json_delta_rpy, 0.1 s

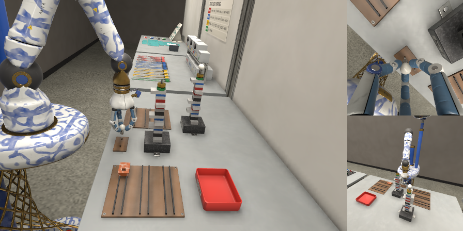R 348 92 65, 1 1 -100, 38 -92 0, 19, tips 0 -16 146, 16 9 146, -16 9 146. Base. Camera 441 -706 513, 12 89 -43, 99 -8 10

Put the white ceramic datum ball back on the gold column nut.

{"arm": {"position": {"x": 6.8, "y": 3.5, "z": 20.3}, "rotation": {"roll": 0.2, "pitch": 0.1, "yaw": 2.0}, "grip": 0.03}}
